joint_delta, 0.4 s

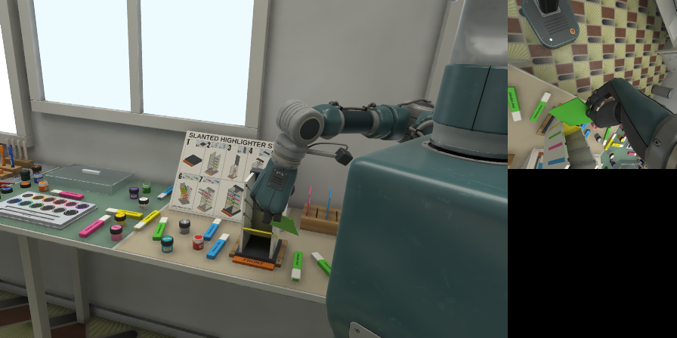R joints 99 63 -93 134 86 -82 -45, 407 -188 220, 43 -48 -76, -22 77 -60, 0, tips 15 41 123, 24 53 125, 7 53 125, -10 42 56, -22 42 51. Torso joints 706. Base. Camera 0 348 542, 63 -71 -32, -72 -69 8

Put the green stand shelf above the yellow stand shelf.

R488399484392477467342500t508542472i493476487m497477484r500500500l500500500 B500500500
